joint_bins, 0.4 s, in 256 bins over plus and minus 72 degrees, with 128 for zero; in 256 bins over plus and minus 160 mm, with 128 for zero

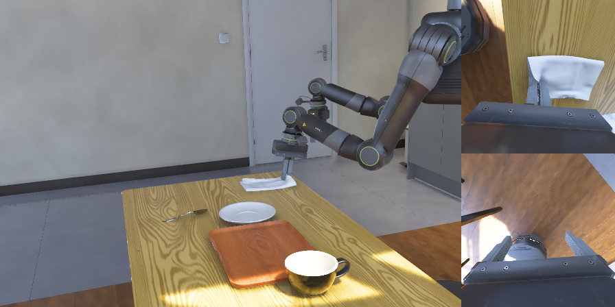R joints 38 5 75 7 -112 9, 596 -201 814, 0 0 -100, 0 -100 0, 110. L joints 23 3 92 -5 -106 135, 542 241 772, 14 13 -98, 73 66 19, 2. Torso joints 695. Camera -158 1711 1271, 51 -82 -24, -86 -52 -6

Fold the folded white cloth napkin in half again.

128 128 128 128 128 128 255 128 128 128 128 129 128 70 128
